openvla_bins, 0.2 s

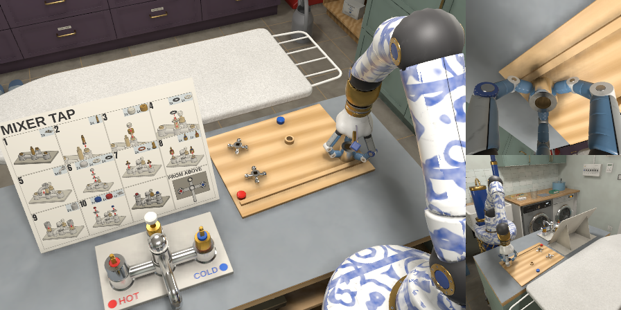R 296 -5 1128, 3 68 73, -76 -46 46, 38, tips 0 -27 133, 23 13 133, -24 14 133. Base. Camera 853, -3 -68 -73

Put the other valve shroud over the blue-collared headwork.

128 127 127 128 128 128 38 128 134 125 119 124 123 136 123 123 128 128 128
